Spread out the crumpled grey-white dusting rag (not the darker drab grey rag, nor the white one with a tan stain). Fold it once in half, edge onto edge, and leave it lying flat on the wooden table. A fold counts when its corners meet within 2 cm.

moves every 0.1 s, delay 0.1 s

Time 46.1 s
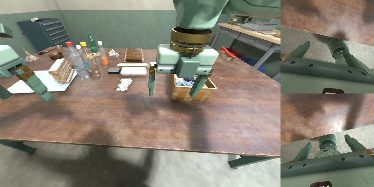C545 R524551299500600500600500495110e594506283 L421549293500600500600500496110e383489232

hold
R500500499
R498500498499500501500
R495501497498500502500e499499500 L500499499
R493503495496501503500e499499500
R490504492495502504500e498500501
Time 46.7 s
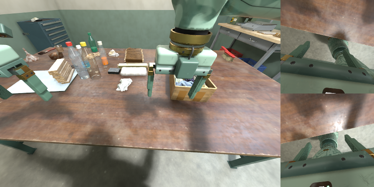C545 R523551298498600498600502495110e594506284 L421549293500600500600500496110e383489232

R486505490493502506500e497501502
R482505489491503508500e496502503
R479504487490504509500e496502503
R477503484488505510500e497503503
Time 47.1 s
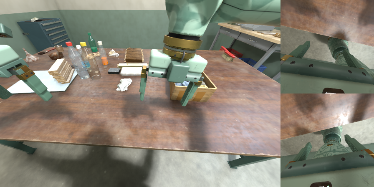C545 R516554294488598487599510490110e593506284 L421549293500600500600500496110e383489232

R473502483486507511500e498503503
R469500482484510512500e495503504
R466497482482513513500e496502503
R464493484479516514500e495504504
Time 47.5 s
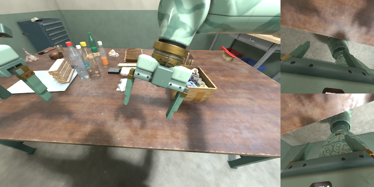C545 R504554286470590468594522474110e590507286 L421549293500600500600500496110e383489232

R462490488477519514500e495506505
R459487493475522513500e494505505
R458484499474524512500e494505505
R458482508472528511500e495506505
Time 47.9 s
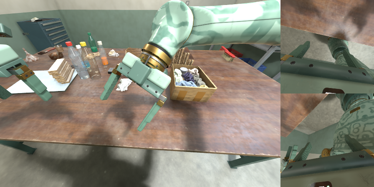C545 R487550282443568453577523440110e588508288 L421549292500600500600500496110e383489231

R460483518470532510500e494506505
R463485529468534508500e494504504
R467491539467536506500e495505504
R473498549466539504500e494506504
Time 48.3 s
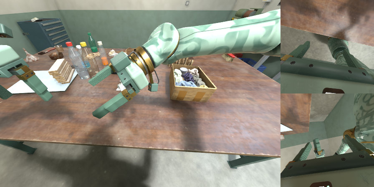C545 R470543291416539463538495408110e584510290 L421549293500600500600500496110e383489232

R481507557465541502500e495507504
R490518561465542499500e494507505
R500529562465543497500e493507505 Le499499501
R507533558464543498500
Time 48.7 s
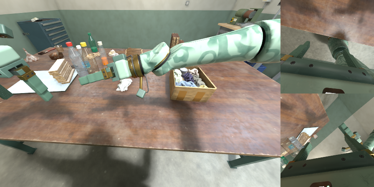C545 R463551320405530508475441423110e580514293 L421550293500600500600500496110e383489232

R509530550460543501500e496519508
R509526538457542505500e498525509
R511529525455539505500e498529509
R514531515456537504500e498530508
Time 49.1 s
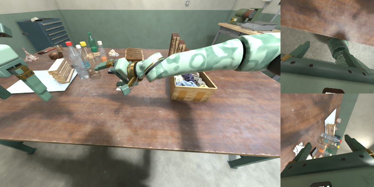C545 R466561335417541538452414486110e579519294 L421549292500600500600500496110e383489231

R518535507459534501500e496529507
R520535504465530497500e496525505
R521533501471525493500e494521504
R521530496474522491500e494520503
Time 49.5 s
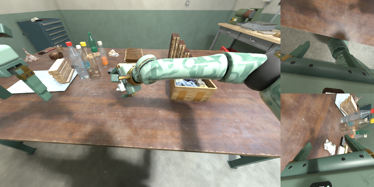C545 R474576339438566543462427557110e578531298 L421549293500600500600500496110e383489232

R521528491475519491500e493519503
R520525488477516491500e493517502
R519521485479513491500e493516502
R517517482481511491500e494515501
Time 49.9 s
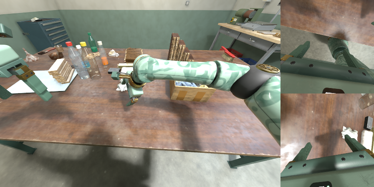C545 R484589334460588526476462589110e574541299 L421549293500600500600500496110e383489232

R515514482483509491500e494513501
R513511484485507492500e494511500
R512508485487505493500e495511500
R510506486489504494500e496509500
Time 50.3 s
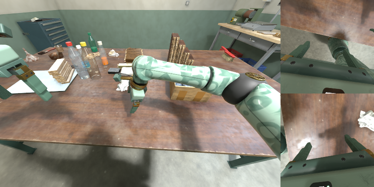C545 R490594327473596509484487598110e572547299 L421549293500600500600500496110e383489232

R508505488491503495500e497508500
R506502492493502496500e499506499
R505502494495501497500e498504500
R503501496497501498500e499502500
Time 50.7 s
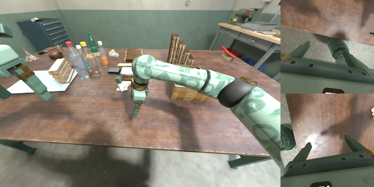C545 R492596323478598499487498599110e571549299 L421549293500600500600500496110e383489232

hold
hold
hold
L499500501
L496499503502499499500
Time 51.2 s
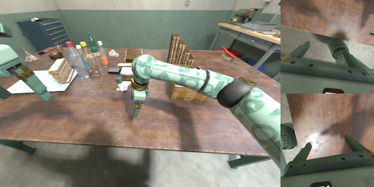C545 R493596323480598497487500599110e571550299 L421549293500600500600500496110e383489232

R500500499 L491498507503497497500
L485497510505495495500
L480497514506494494500e483521494
L476499517507493493500e480527495
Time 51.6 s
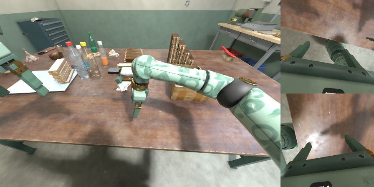C545 R493596323480598498487500599110e571550299 L416548296506600506600494501110e380492230

L472502519507491492500e478533496
L468506521508490491500e478539497
L466511523507490490500e479544500
L467518525506490490500e481549505
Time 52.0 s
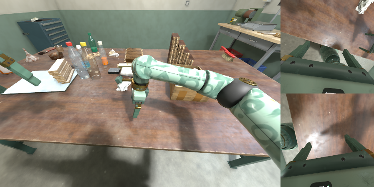C545 R493596323480598498487500599110e571550299 L402551306519596519597478514110e369512228

L469526528505490490500e484554511
L474534531504491490500e488558516
Re499500500 L482541533502493490500e494558524
L494546536500495491500e501557532
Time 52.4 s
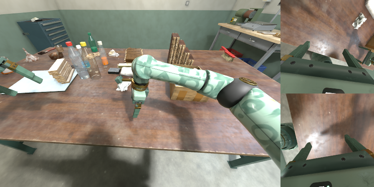C545 R493596323480598498487500599110e571550299 L392563317529592527590464523110e364530233

L506550540499496493500e508554538
L518551542497498495500e516550544
L531548543497501497500e523543549
L542544543497504500500e529535550
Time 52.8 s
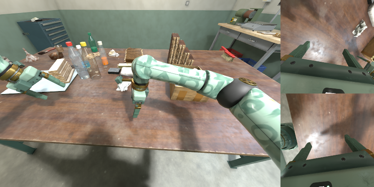C545 R493596323480598498487500599110e571550299 L396585335538589525585456528110e367554249

L552539542497506503500e536528553
R501499500 L558531540497508505500e541520552
L562523536499509507500e544511550
L562515532500509510500e546504545
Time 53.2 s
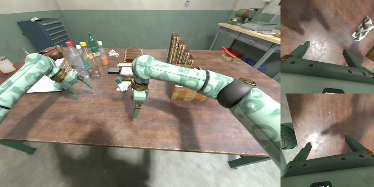C545 R493596323480598498487500599110e571550299 L418600353536592516590461521110e382566272

L560508528501509511500e547498541
L557502524503509512500e545494535
L552497521504509513500e543490530
L546493517504508512500e541488525
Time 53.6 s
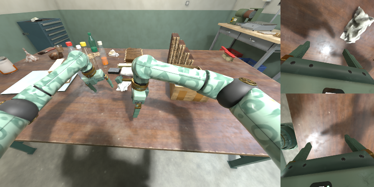C545 R493596323480598497487500599110e571550299 L446603366519597513598480505110e406564293

L539491514505507511500e536488519
L533490511505506510500e531488514
L526490508505505509500
L519492506504503507500
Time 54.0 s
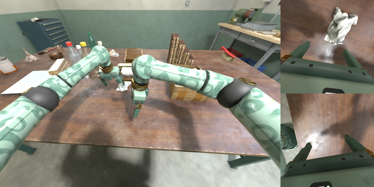C545 R493596323480598498487500599110e571550299 L459600371507598518600494496110e418560299

L512494504502502504500
L506496502501501502500
hold
hold
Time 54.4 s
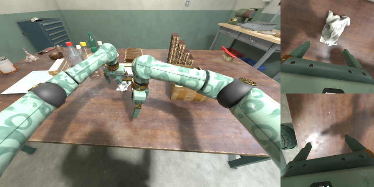C545 R493596323480598498487500599110e571550299 L464598373501598520600500493110e424558302

hold
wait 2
L500499498
hold
L500499499
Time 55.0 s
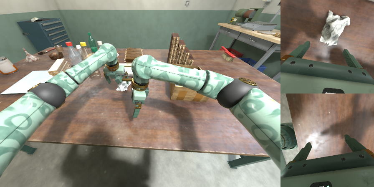C545 R493596323480598498487500599110e571550299 L464598373501598520600500493110e424558301

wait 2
L501506501500500500485
L503515502501500500460
L504523504501500500472
L503527506500499500494
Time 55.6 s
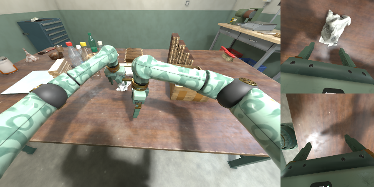C545 R493596323480598498487500599110e571550299 L464601373501598521600500493070e425559301

L503525506
L502519506
L501516505
L501515505
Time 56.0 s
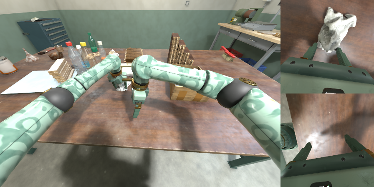C545 R493596323480598498487500599110e571550299 L465611376501598520600500494064e430563301

L501512505
L500511503
L500511502
L500511502500500499500
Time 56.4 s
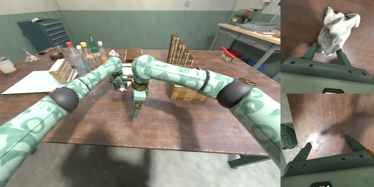C545 R493596323480598498487500599110e571550300 L466615379500598521600501494064e433563303

hold
L499511501
hold
L499508500
L499506500
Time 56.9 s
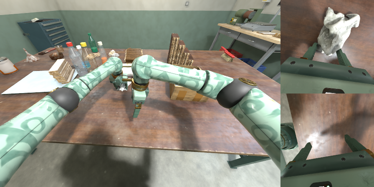C545 R493596323480598498487500599110e571550300 L466614379500598521600501494064e433563303

L499505501
L500504501
L500504500
hold
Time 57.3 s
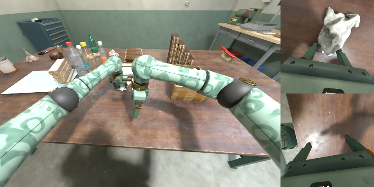C545 R493596323480598498487500599110e571550299 L466614379500598521600501494064e433563302

hold
R500500500 L499503496500501499500
L499503488500502499500
L498504479500503500500
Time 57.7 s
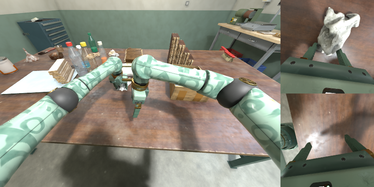C545 R493596323480598498487500599110e571550299 L466614378501598521600501494064e432563302

L498505471499504500500
L498507466499505499500
L498508465499505499500
L497509465498507500500
